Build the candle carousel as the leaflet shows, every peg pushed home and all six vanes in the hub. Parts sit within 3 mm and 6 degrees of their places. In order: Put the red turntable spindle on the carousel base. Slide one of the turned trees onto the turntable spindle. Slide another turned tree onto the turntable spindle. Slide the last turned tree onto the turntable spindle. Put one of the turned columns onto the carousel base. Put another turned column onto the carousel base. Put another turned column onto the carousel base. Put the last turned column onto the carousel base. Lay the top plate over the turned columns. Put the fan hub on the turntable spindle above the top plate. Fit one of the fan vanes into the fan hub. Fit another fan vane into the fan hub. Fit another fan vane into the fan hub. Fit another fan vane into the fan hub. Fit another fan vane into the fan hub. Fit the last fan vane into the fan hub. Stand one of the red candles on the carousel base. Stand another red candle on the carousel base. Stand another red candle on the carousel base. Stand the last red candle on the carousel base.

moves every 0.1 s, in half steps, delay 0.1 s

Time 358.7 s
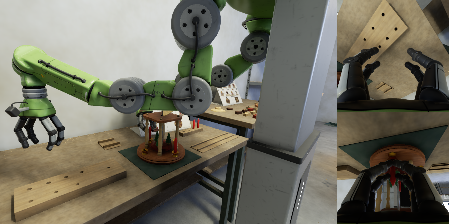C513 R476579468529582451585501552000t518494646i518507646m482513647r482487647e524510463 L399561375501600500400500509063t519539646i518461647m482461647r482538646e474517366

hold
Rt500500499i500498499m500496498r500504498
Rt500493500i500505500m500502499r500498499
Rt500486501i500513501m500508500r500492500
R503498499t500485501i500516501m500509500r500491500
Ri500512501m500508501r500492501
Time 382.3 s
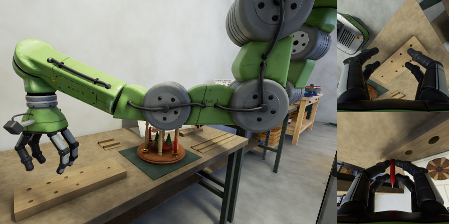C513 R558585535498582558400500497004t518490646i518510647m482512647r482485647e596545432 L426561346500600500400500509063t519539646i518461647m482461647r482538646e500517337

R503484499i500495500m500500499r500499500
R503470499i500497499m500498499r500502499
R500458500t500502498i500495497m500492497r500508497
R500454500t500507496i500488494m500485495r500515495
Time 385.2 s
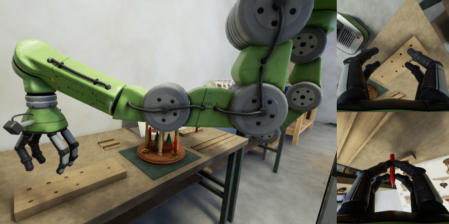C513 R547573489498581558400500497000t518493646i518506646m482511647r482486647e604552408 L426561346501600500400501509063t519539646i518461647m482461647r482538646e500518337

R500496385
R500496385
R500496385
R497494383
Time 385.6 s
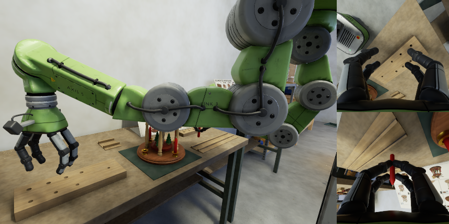C513 R546572466498581558400500497000t518493646i518506646m482511647r482486647e612552400 L426561346501600500400501509063t519539646i518461647m482461647r482538646e500518337

R489494386
R478496389
R461496393
R447496399
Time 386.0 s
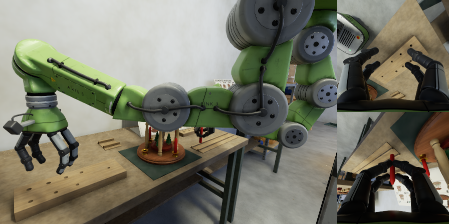C513 R543571440498581558400500497000t518493646i518506646m482511647r482486647e613550399 L426561346500600500400500509063t519539646i518461647m482461647r482538646e499518337

R432494409
R421494416
R412494425
R406494435497500501500
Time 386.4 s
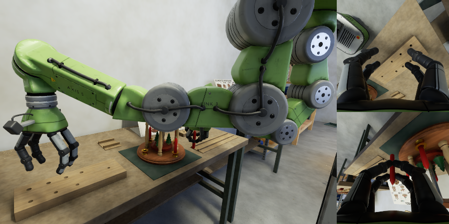C513 R528570422499581558400500497000t518493646i518506646m482511647r482486647e597546396 L426561346500600500400500509063t519539646i518461647m482461647r482538646e500518337

R400496446
R396496457
R389496472
R388496492
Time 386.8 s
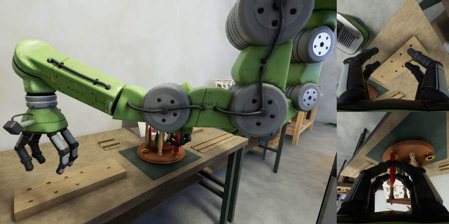C513 R507570412500581558400501498000t518493646i518506646m482511647r482486647e576541391 L426561346500600500400500509063t519539646i518461647m482461647r482538646e500518337

R388498511
R393500527
R403500533
R420500535
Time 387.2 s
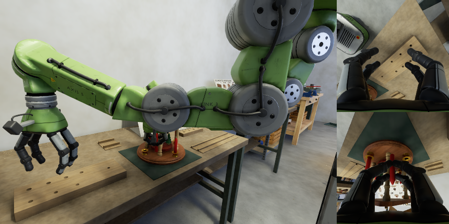C513 R484570415500581558400502498000t518493646i518506646m482511647r482486647e557533390 L425561346500600500400500509063t519539646i518461647m482461647r482538646e500518337

R448504535
R473508535
R498510531
R512508523
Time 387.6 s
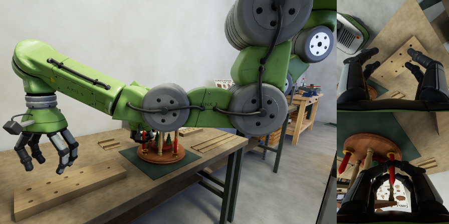C513 R474571422500582558400501498000t518493646i518506646m482511647r482486647e552529393 L425561346500600500400500509063t519539646i518461647m482461647r482538646e500518337

R514504512
R508500507
hold
R503500499
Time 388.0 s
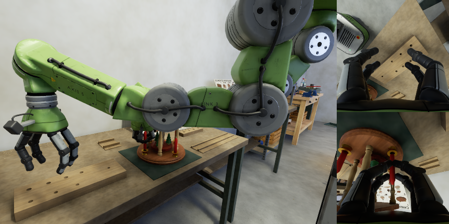C513 R476572424498582557400500497000t518493646i518506646m482511647r482486647e553531394 L426561346500600500400500509063t519539646i518461647m482461647r482538646e500518337

hold
hold
hold
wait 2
R503500502
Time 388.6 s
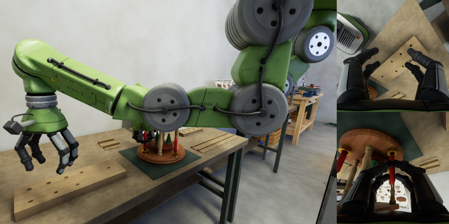C513 R476572424499582557400500497000t518493646i518506646m482511647r482486647e553531394 L426561346500600500400500509063t519539646i518461647m482461647r482538646e500518337

R503502504
R503504504
R502506501
R503508499
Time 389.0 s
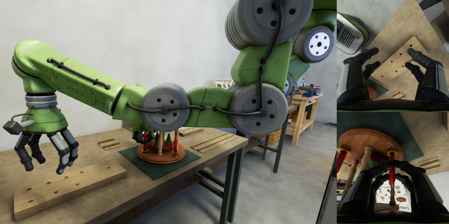C513 R476574424499582557400500497000t518493646i518506646m482511647r482486647e553531394 L425561346501600500400500509063t519539646i518461647m482461647r482538646e500518337

R503510499
R504510500
R504508500
R504508500
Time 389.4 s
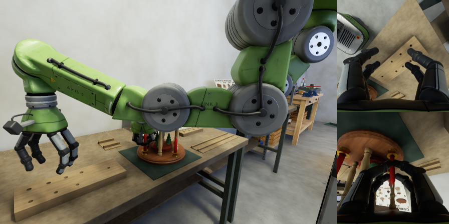C513 R476576424499582558400500497000t518493646i518506646m482511647r482486647e554531394 L425561346501600500400500509063t519539646i518461647m482461647r482538646e500518337

R503508499
R503508499
R503508499
R503510499
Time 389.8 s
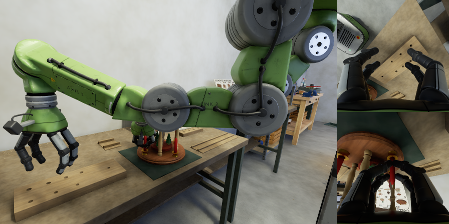C513 R476578424499582558400500497000t518493646i518506646m482511647r482486647e554532394 L426561346501600500400500509063t519539646i518461647m482461647r482538646e500518337

R502508501
hold
R504504500
hold
hold
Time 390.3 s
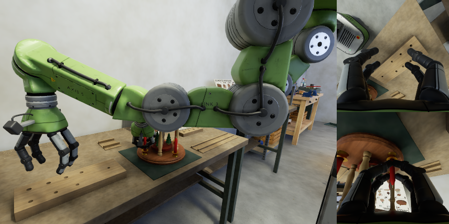C513 R476579424498582558400500497000t518493646i518506646m482511647r482486647e554532394 L426561346500600500400500509063t519539646i518461647m482461647r482538646e500518337

R504502500
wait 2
Rt500500499i500499499m500495498r500505498
R503500499t500494500i500506500m500502499r500499499
Rt500487501i500514501m500509500r500494500
Rt500485501i500516501m500511500r500492500
Ri500512501m500510500r500492500
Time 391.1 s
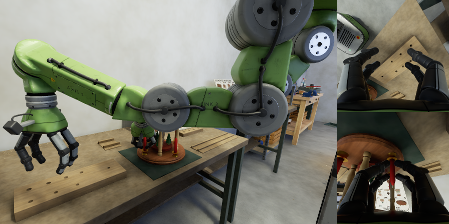C513 R476579424499582558400500497019t518482647i518517646m482518647r482481646e554532394 L425561346501600500400500509063t519539646i518461647m482461647r482538646e500518337

Rr500496500
Rt500499500m500502500
R504490493
R504478484
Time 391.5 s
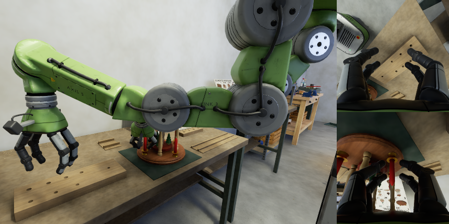C513 R476579424499582557400500497030t518477647i518523647m482523646r482477646e554532394 L426561346500600500400500509063t519539646i518461647m482461647r482538646e500518337

R500464472
R498456462
R490452448
R481454436
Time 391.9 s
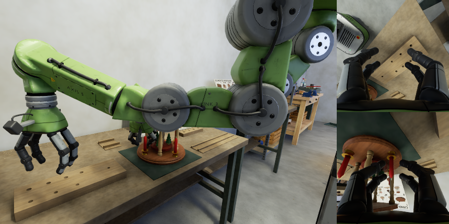C513 R475572418498582557400500497030t518477647i518523647m482523647r482477646e553530392 L426561346501600500400500509063t519539646i518461647m482461647r482538646e500518337

R473458430500502500500
R474464432
R478470442
R483476453
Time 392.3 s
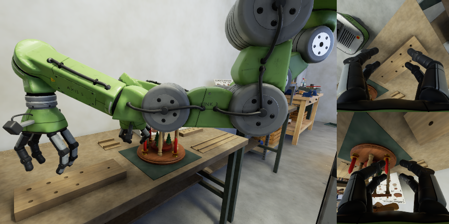C513 R468564403499582558400500498030t518477647i518523647m482523647r482477646e545518384 L425561346500600500400500509063t519539646i518461647m482461647r482538646e500518337

R491484472
R498492487
hold
hold
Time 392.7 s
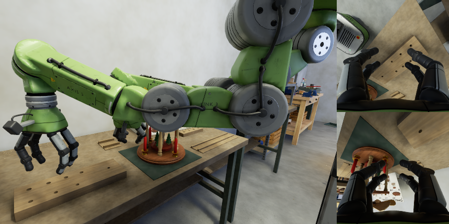C513 R467562399499582558400500498030t518477647i518523647m482523647r482477646e543514381 L426561346500600500400500509063t519539646i518461647m482461647r482538646e500518337

hold
hold
hold
hold
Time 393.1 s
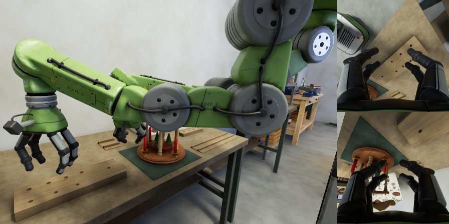C513 R467562399499582557400500498030t518477647i518523647m482523647r482477646e543514382 L425561346501600500400500509063t519539646i518461647m482461647r482538646e500518337

hold
hold
hold
hold
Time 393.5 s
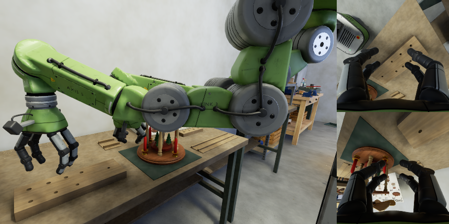C513 R467562399499582557400500498030t518477647i518523647m482523647r482477646e543514382 L426561346501600500400500509063t519539646i518461647m482461647r482538646e500518337

done
